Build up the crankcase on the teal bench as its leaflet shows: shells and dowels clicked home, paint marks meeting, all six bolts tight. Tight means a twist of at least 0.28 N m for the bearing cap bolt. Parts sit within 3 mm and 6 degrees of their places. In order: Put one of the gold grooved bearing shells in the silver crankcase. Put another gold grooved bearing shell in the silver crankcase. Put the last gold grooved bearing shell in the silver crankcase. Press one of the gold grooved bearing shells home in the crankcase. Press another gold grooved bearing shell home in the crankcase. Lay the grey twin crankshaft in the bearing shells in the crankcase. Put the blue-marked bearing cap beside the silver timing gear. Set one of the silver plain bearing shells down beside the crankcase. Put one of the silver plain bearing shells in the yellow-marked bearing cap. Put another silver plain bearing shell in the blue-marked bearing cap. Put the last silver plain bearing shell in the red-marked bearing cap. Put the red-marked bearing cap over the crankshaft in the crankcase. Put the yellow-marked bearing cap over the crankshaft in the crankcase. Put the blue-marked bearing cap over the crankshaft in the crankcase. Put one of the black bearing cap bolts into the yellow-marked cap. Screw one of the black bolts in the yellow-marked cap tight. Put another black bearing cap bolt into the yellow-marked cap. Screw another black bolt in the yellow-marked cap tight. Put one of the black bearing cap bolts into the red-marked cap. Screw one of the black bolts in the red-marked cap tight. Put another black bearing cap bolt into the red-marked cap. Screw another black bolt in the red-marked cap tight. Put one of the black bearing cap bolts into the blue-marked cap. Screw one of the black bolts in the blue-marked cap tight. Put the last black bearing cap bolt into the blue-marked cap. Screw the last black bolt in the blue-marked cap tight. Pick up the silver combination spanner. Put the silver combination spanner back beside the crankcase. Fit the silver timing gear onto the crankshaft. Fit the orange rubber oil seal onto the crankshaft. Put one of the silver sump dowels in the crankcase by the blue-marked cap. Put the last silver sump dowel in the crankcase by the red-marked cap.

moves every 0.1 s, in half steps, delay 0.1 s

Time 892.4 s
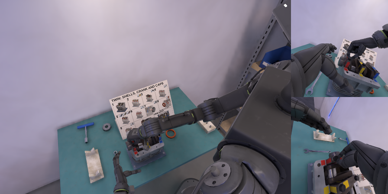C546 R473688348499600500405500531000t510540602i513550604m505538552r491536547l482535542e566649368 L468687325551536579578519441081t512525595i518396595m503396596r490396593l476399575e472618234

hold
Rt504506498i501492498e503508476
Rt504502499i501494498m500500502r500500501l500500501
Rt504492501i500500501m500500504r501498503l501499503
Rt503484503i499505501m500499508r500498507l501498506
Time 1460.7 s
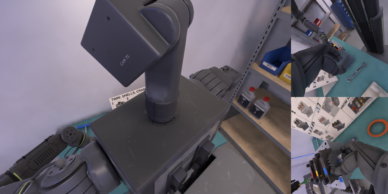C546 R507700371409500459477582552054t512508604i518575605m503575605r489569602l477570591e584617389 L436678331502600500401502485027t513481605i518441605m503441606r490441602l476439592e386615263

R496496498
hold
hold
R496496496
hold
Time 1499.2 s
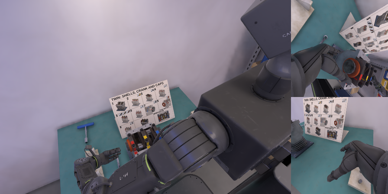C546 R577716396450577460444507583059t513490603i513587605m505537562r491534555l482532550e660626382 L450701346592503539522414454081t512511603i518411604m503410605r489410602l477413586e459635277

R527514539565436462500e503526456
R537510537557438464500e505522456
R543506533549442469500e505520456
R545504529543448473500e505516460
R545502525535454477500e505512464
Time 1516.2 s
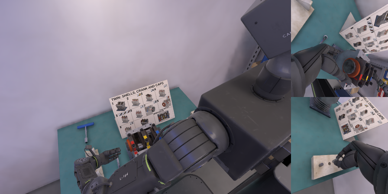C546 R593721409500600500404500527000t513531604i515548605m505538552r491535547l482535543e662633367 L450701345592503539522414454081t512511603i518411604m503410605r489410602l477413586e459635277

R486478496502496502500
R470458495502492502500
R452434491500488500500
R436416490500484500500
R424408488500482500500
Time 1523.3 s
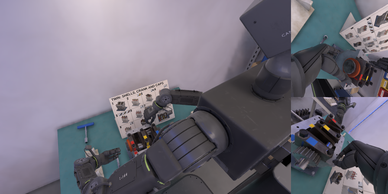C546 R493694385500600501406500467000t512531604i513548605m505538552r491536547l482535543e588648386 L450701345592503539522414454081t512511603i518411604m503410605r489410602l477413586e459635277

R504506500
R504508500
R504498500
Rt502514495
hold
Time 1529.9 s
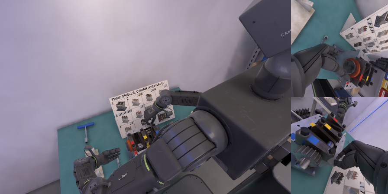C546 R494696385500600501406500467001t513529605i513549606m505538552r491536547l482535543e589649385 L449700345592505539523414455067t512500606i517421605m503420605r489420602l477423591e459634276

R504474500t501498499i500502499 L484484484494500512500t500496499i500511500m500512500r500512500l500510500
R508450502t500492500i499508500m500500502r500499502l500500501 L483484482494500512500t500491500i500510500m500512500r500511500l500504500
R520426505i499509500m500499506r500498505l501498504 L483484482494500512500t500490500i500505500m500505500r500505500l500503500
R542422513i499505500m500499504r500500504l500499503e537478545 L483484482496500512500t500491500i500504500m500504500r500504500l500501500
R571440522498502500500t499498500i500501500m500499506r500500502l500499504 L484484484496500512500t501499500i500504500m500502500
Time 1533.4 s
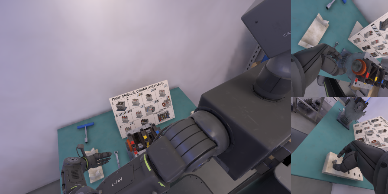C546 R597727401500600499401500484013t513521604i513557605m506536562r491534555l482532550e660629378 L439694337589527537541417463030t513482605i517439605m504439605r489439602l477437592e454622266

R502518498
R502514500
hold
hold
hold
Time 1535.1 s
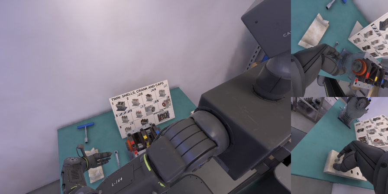C546 R597731401500600500401500484010t513523605i513556605m506536562r491534555l482532550e658632377 L439694337589527537541417463030t513482605i517439605m504439605r489439602l477437592e454622266

Rt500504500i500496500
R500498498t500504500i500496500
Rt500504500i500495500
Rt500505500i501495500
Rt500503500i500498500
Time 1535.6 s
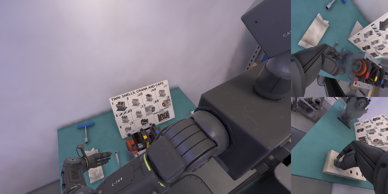C546 R597731401500600500401500484001t513529605i513550605m506536562r491534555l482532550e658632377 L439694337589527537541417463030t513482605i517439605m504439605r489439602l477437592e454622266

Rt500505498i501495498m500501499
Rt501511496i502489496m500500498r500500498l500501498
Rt502515494i503485494m500500497l500500498
Rr500500498l501500498
Ri502485494m500500497r500500498l501500498
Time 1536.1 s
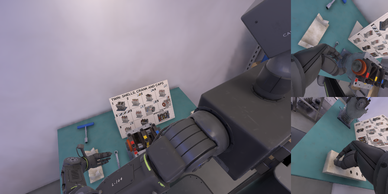C546 R597731401500600500401500484000t513531604i514549605m506536561r491534554l482533548e658632377 L439694337589527537541417463030t513482605i517439605m504439605r489439602l477437592e454622266

Rm500500497r500500498
Rr500500498l500500498
Rm500500497r500500498l500500498
hold
Rm500500497r500500498l500501498
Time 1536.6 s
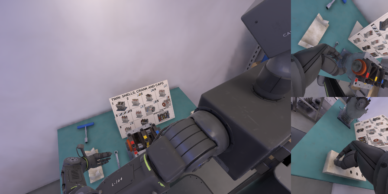C546 R597731401500600500401500484000t513532604i513549605m506536557r492534551l483533546e658632377 L439694337589527537541417463030t513482605i517439605m504439605r489439602l477437592e454622266

R502498500
R502492500
R502486498m500501499r500501498l500501499
R502482498
R502476498
R502470498
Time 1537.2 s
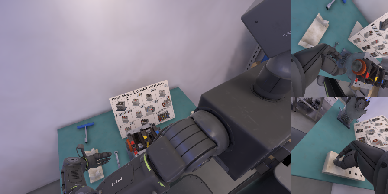C546 R597729401500600500401500484000t513532604i513549605m506537553r492535548l482534543e659631378 L439694337589527537541417463030t513482605i517439605m504439605r489439602l477437592e454622266

R500462498
R500452500
R498436498
R496416496
R482404487500498500500
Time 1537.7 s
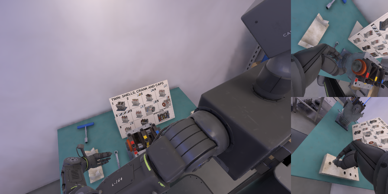C546 R597721401500600500401500485000t513532604i513549605m506538553r492535547l482535543e663624380 L439694337589527537541417463030t513482605i517439605m504439605r489439602l477437592e454622266

R459408473
R435420460500496500500
R420432450498494502500
R412440447498494502500
R410444447500494502500
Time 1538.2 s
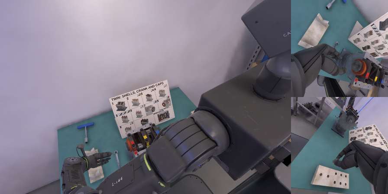C546 R590705397501600500401501483000t513532604i513549605m506538553r492535547l482535543e666614385 L440694337589527537541417463030t513482605i517439605m504439605r489439602l477437592e454622266

R410444445500494500500
R412444445500494500500
R412446443500494500500
R410452441500494502500
R408460437500492502500
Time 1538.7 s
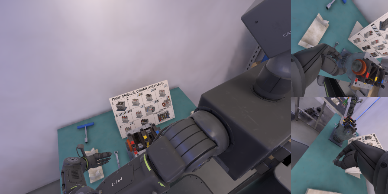C546 R569692384501600500403501478000t513532604i513549605m506538553r492535547l482535543e661624383 L439694337589527537541417463030t513482605i517439605m504439605r489439602l477437592e454622266

R408472433500492502500
R406480431500492500500
R406488429500492500500
R406490429500492500500
R406492429500490502500
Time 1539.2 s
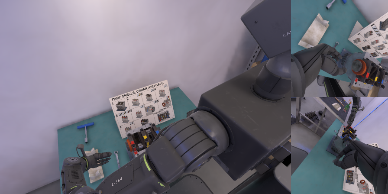C546 R550686371500600500404500472000t513532604i513549605m506538553r492535547l482535543e645642380 L439694337589527537541417463030t513482605i517439605m504439605r489439602l477437592e454622266

R406492429500490502500
R408492429500490502500e391554463
R408492429500492500500
R406492429500492500500
R404494433500492502500
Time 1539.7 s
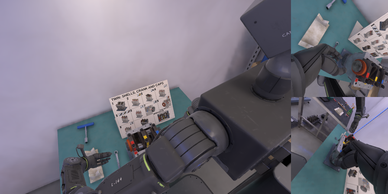C546 R530685356500600500406500466000t513532604i513549605m506538553r492535547l482535543e623655373 L439694337589527537541417463030t513482605i517439605m504439605r489439602l477437592e454622266

R398496439500490502500e384514485
R396498447500490502500e380496516
R393498455500488502500e373476544
R393500461500488502500e373466544
R391502463500488502500
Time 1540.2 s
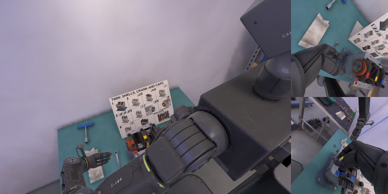C546 R508685344501600500408501460000t513532604i513549605m506538553r492535547l482535543e599657372 L439694337589527537541417463030t513482605i517439605m504439605r489439602l477437592e454622266

R391502465498490502500e380462506
R391504465498490502500e378450510
R399512477500492502500e387438519
R416524496500494502500e405438525
R438534512e431448522
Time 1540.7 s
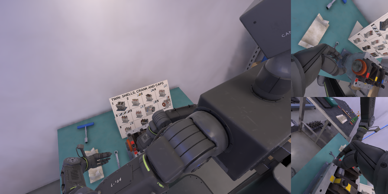C546 R485686336501600500412501452000t513532604i513548605m506538553r492535547l482535543e573648376 L439694337589527537541417463030t513482605i517439605m504439605r489439602l477437592e454622266

R464536517
R484530512e478480509
R498518508
hold
hold
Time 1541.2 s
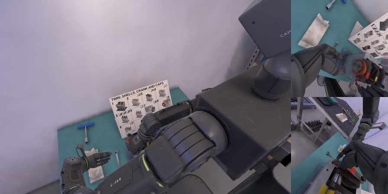C546 R476693338500600500413500451000t513532604i513548605m506538553r492535547l482535543e564641379 L439694337589527537541417463030t513482605i517439605m504439605r489439602l477437592e454622266

hold
hold
Rt503514495r500501499
hold
R504498500
hold
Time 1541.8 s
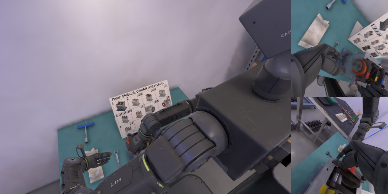C546 R476693338500600500413500451000t514532604i513548605m506538553r492536547l482535543e565641379 L439694337589527537541417463030t513482605i517439605m504439605r489439602l477437592e454622266

hold
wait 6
R504500500
hold
R504502500
R502502500
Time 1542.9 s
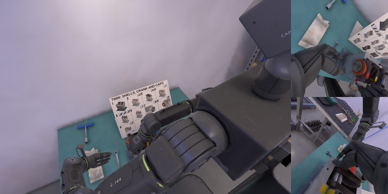C546 R477693338500600500413500451000t514532604i513548605m506538553r492536547l482535543e565641379 L439694337589527537541417463030t513482605i517439605m504439605r489439602l477437592e454622266

R502502500
R502502498
R504504498
R504504500
R504504500
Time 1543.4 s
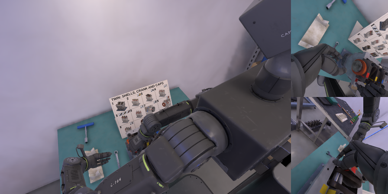C546 R476694338500600500413500451000t514532604i513548605m506538553r492536547l482535543e565641379 L439694337589527537541417463030t513482605i517439605m504439605r489439602l477437592e454622266

R504504500t501513495
hold
R504502500
hold
hold
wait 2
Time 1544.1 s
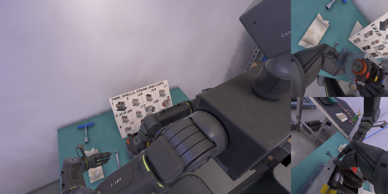C546 R476695338500600500413500451000t514532604i513548605m506538553r492536547l482535543e565641379 L439694337589527537541417463030t513482605i517439605m504439605r489439602l477437592e454622266

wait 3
Rt501518493i503481491
R504502500t502522490i505476488
Rt502523489
R504504500
R504504500
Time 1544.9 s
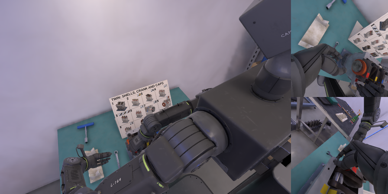C546 R477695338500600500413500451000t513532604i515548605m506538553r492536547l482535543e565641378 L439694337589527537541417463030t513482605i517439605m504439605r489439602l477437592e454622266

R504506500
hold
R504506500
R504506500
R504508500
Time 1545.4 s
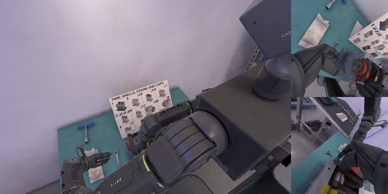C546 R477695338500600500413500451000t512532604i513548605m506538553r492536547l482535543e565641378 L439694337589527537541417463030t513482605i517439605m504439605r489439602l477437592e454622266

R504508500
R504508500
R504510500
hold
R504512500t505522490l500501500
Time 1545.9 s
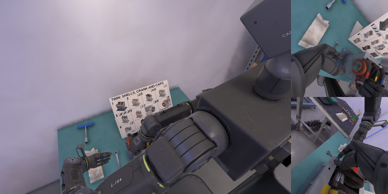C546 R477696338499600500413499451000t512532604i513548605m506538553r492536547l482535543e565641378 L439694337589527537541417463030t513482605i517439605m504439605r489439602l477437592e454622266

hold
R502498500500500500500
hold
hold
R504500500
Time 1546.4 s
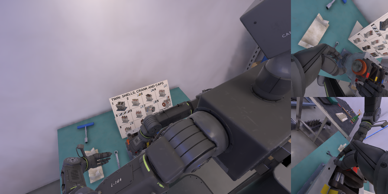C546 R476696339499600500413500451000t513532604i513548605m506538553r492536547l482535543e565641378 L439694337589527537541417463030t513482605i517439605m504439605r489439602l477437592e454622266

hold
hold
hold
R506500498506500502500
R506500496516500508500
R506500496524500513500
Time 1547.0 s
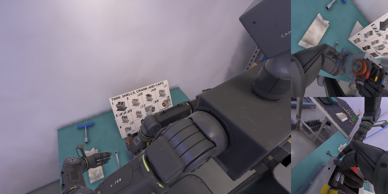C546 R476696339499600500413500451000t513532604i513548605m506538553r492536547l482535543e565641378 L439694337589527537541417463030t513482605i517439605m504439605r489439602l477437592e454622266

R506500494528500515500
R506500496522500511500
R506502496
R504504498
hold
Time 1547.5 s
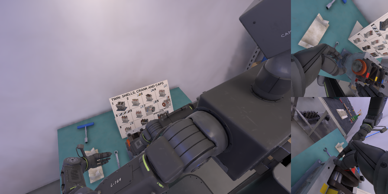C546 R477696338492598516413500451000t514532604i513548605m506538553r492536547l482535543e566643377 L439694337589527537541417463030t513482605i517439605m504439605r489439602l477437592e454622266

R504506498
hold
R504508498
hold
R504510500
hold
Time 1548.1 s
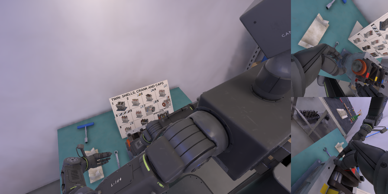C546 R477696338491598517413500451000t514532604i513548605m506538553r492536547l482535543e566643377 L439694337589527537541417463030t513482605i517439605m504439605r489439602l477437592e454622266

R504510500
R504510500
R504510498
hold
hold
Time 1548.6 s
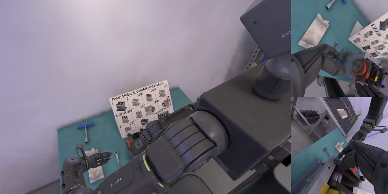C546 R476696338491598517413500451000t514532604i513548605m506538553r492536547l482535543e566643377 L439694337589527537541417463030t513482605i517439605m504439605r489439602l477437592e454622266

hold
hold
hold
R506508498500500500500
hold
hold
R506506498
R506500498
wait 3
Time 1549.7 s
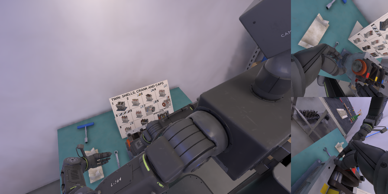C546 R477696338491598517413500452000t513532604i513548605m506538553r492536547l482535543e566643377 L439694337589527537541417463030t513482605i517439605m504439605r489439602l477437592e454622266

R504500498t502520491i504478489
Rt501509497i502490496
R504496498t500499500i500501500
R504494498t500499500
Rt500498500i499501500
Ri500501500
Rt501497500i500503500
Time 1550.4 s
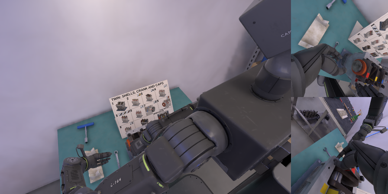C546 R477696338491598517413500451001t513530604i513551605m506538553r492536547l482535543e566643377 L439694337589527537541417463030t513482605i517439605m504439605r489439602l477437592e454622266

Rt500495500i500504500m500500502r500499503l500499503
Rm500499506
Ri499501500m500499504r500498506l501498505
Rr500499503l500499502
Rm500499503l500500501
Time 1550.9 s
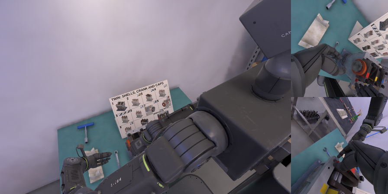C546 R477696338491598517413500451008t513525604i513555605m506536557r492534550l482534546e566643377 L439694337589527537541417463030t513482605i517439605m504439605r489439602l477437592e454622266

Rr500500502l500500501
hold
Rm499500502r500500503l500499503
hold
Rm500501501
R504498498t500504500i501494500m500501501
Rm500501501
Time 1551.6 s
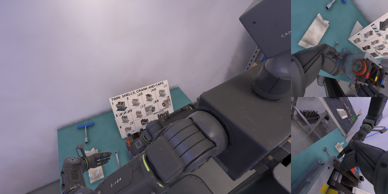C546 R477696338491598517413500451007t513525604i513554606m505535561r492534555l482533550e566643377 L439694337589527537541417463030t513482605i517439605m504439605r489439602l477437592e454622266

R506496498i501494500
Rt499503500i500498499
Rt499503500i500499499
Rt500503500
Rt500504500
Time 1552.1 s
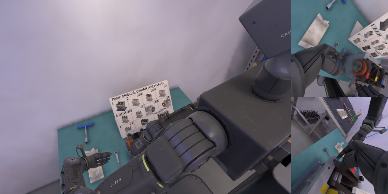C546 R477695338491598517413500451001t513529604i513550606m505537562r492534555l482533550e567643377 L439694337589527537541417463030t513482605i517439605m504439605r489439602l477437592e454622266

Rt501504499i501494499
Rt502514494i503483493m500500498r500500498l501500498
Rt503524488i505473487m500500497
Rt503527486i506471484r500500497
Rm500500497l501500498
Rt504527486r500500498
Rm500500497r500500498l500500498
Rr500500498l500500498
hold
Rm500500498r500500498l500500498
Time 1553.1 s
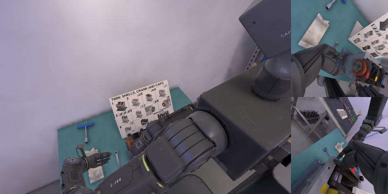C546 R477695338491598517413500451000t512533604i513548605m505537557r492534551l483533546e567643377 L439694337589527537541417463030t513482605i517439605m504439605r489439602l477437592e454622266

R504500500
hold
Rm500500498r500501499l500501499
hold
hold
R502500500m500501499r499501499l500501499
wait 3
R502502498
hold
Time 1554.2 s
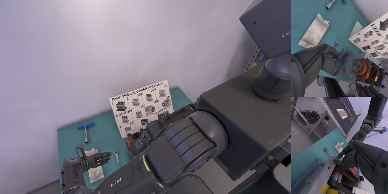C546 R477695338491598517413500451000t512533604i513548605m505538553r491535547l482535543e567643377 L439694337589527537541417463030t513482605i517439605m504439605r489439602l477437592e454622266

hold
hold
hold
hold
hold
R504504500
R504506500
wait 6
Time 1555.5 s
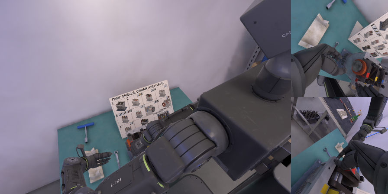C546 R477696338491598517413500451000t512533604i513548605m505538553r491535547l482535543e567643377 L439694337589527537541417463030t513482605i517439605m504439605r489439602l477437592e454622266

R502508500
hold
hold
hold
hold
Rt506527486r500501499
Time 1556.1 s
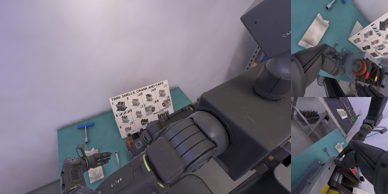C546 R477696338491598517413500451000t512533604i513548605m505538553r491535547l482535543e566643376 L439694337589527537541417463030t513482605i517439605m504439605r489439602l477437592e454622266

R504506500
hold
hold
R504506500
R504508502
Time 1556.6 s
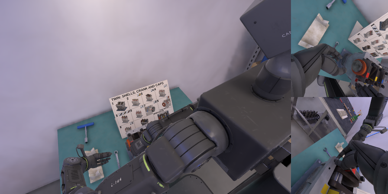C546 R477696338491598517413500451000t512533604i513549605m505538553r491536547l482535543e566643376 L439694337589527537541417463030t513482605i517439605m504439605r489439602l477437592e454622266

hold
hold
hold
R504506500
hold
hold
